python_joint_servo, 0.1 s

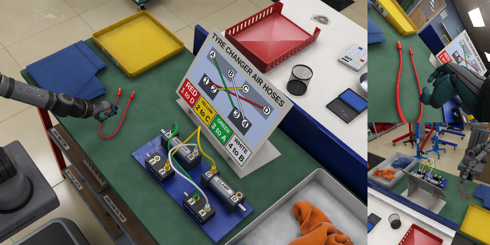R joints 89 -44 99 135 -46 -13 88, 480 51 52, 24 -13 -96, 96 -15 26, 7, tips 14 26 91, 15 54 92, 6 37 62. Torso joints 529. Base. Camera 39 -847 1315, 41 45 -80, 78 -63 4
arm.servo_j([1.558, -0.770, 1.724, 2.364, -0.800, -0.231, 1.530])
arm.gripper.move(0.007)
arm.move_thumb(0.014, 0.026, 0.091)
arm.move_index(0.015, 0.054, 0.092)
arm.move_middle(0.006, 0.037, 0.062)
torso.move(0.529)
base.move(0.000, 0.000, 0.000)

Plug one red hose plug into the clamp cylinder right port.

arm.servo_j([1.591, -0.846, 1.815, 2.240, -0.661, -0.040, 1.646])
arm.move_thumb(0.015, 0.025, 0.091)
